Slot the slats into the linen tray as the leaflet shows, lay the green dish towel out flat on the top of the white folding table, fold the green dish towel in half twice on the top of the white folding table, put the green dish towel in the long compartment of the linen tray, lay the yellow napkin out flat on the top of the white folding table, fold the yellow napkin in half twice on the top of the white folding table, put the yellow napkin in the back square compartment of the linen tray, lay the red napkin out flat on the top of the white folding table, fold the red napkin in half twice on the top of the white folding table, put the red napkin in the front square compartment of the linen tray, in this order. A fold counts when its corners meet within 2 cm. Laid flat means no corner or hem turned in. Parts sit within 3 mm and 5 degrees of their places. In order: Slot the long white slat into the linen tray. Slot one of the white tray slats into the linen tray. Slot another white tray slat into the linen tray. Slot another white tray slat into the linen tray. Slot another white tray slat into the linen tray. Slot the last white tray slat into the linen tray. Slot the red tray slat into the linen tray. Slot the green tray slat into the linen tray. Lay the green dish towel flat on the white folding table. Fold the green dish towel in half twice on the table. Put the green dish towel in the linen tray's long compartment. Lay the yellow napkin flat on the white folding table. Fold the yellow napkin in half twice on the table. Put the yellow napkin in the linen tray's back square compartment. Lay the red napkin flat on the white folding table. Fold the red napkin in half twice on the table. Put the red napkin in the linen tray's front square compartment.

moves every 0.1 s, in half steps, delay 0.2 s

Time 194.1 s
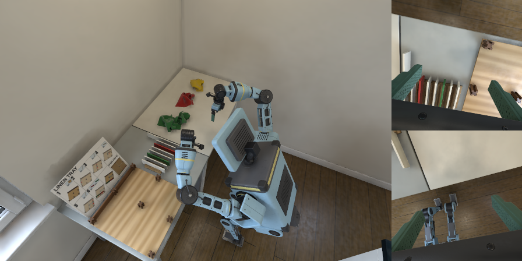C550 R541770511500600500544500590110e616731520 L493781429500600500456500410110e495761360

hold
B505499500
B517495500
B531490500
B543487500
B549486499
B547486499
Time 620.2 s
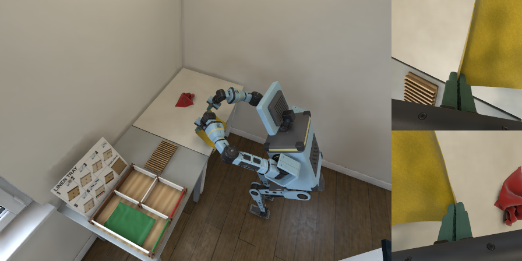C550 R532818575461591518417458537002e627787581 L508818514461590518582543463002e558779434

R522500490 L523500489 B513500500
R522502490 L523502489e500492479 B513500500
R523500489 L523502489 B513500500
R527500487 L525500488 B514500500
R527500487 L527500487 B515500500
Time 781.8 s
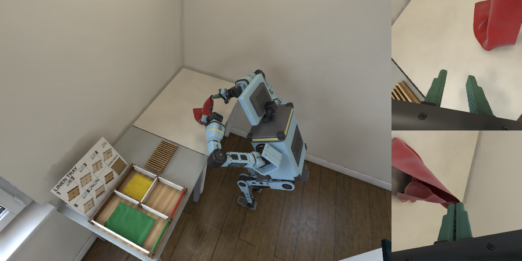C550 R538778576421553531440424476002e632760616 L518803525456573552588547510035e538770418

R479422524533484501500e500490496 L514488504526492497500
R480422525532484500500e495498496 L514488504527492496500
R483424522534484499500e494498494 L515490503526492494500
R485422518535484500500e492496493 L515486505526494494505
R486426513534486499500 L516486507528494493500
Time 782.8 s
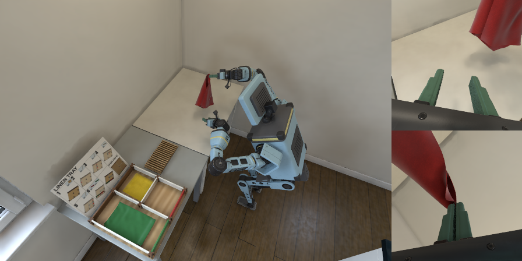C550 R529737586413534536452462421002e628754610 L526796527450544574587525543043e538778411

R495432499536490495500e484484477 L515486510528494493500
R496436500536492495500e484486477 L517488509526494494500
R497444499530494496500 L517486509526494494500
R498458501521494497500e489490485 L515488510525494495500
R500476500512496500500 L508490507517496497500
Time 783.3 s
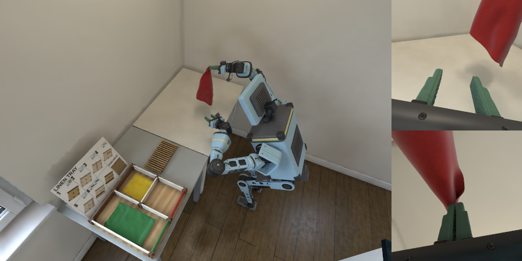C550 R528719586411526538459493409002e624750604 L531792530447527580584507553047e537785413

R498496501 L504498502506498499503
R498500501502500499500
L500500500500500500496
hold
hold
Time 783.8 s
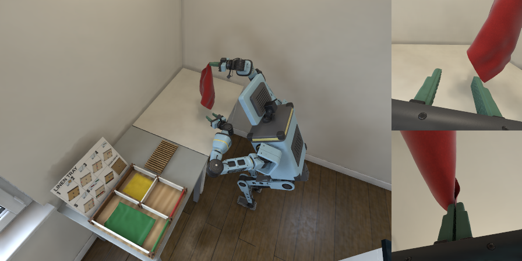C550 R527715586411524538461500408002e623750603 L532790531445520581583499556050e536788414

hold
hold
hold
hold
hold
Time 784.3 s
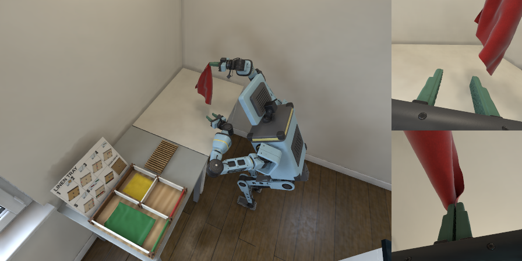C550 R527715586411524538461501408002e623750603 L532790531445520581583499556045e536788414

hold
hold
hold
hold
hold
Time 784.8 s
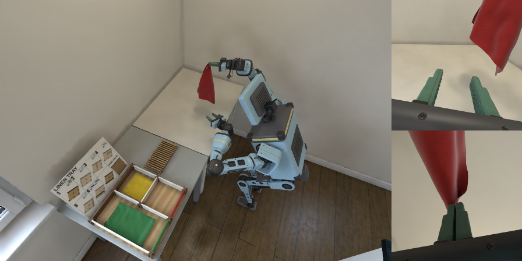C550 R527715586411524538461500408002e623750603 L532790531445520581583499556045e536788414

hold
hold
hold
hold
hold
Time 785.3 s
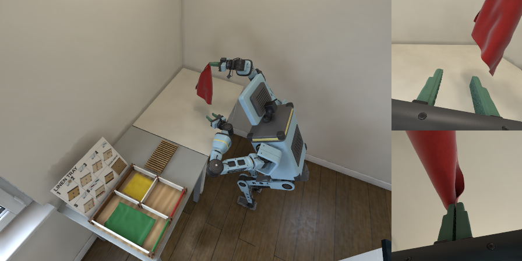C550 R527715586411524538461500408002e623750603 L532790531445520581583499556045e536788414

hold
hold
hold
hold
hold
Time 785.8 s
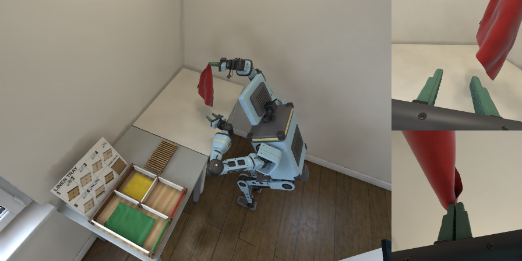C550 R527715586411524538461500408002e623750603 L532790531445520581583499556045e536788414

hold
hold
hold
hold
hold
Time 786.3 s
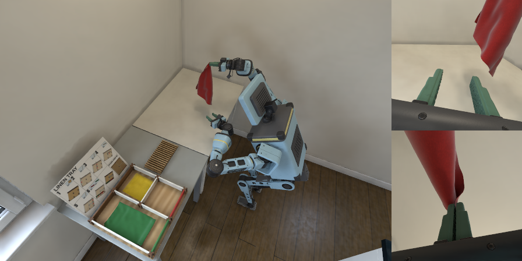C550 R527715586411524538461500408002e623750603 L532790531445520581583499556045e536788414

hold
hold
hold
hold
hold
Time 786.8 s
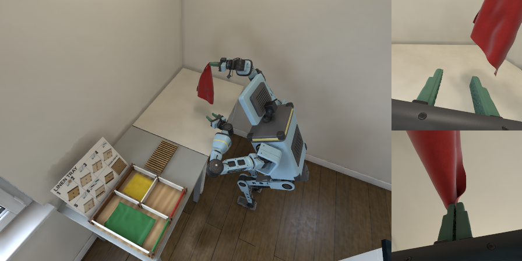C550 R527715586411524538461500408002e623750603 L532790531445520581583499556045e536788414

hold
hold
hold
hold
hold
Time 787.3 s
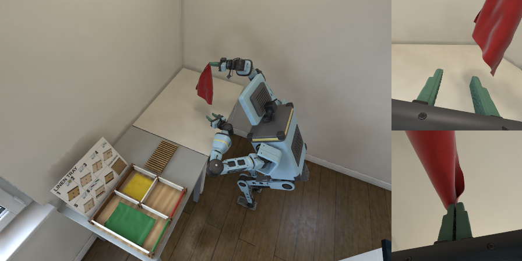C550 R527715586411524538461500408002e623750603 L532790531445520581583499556045e536788414

hold
hold
hold
hold
hold
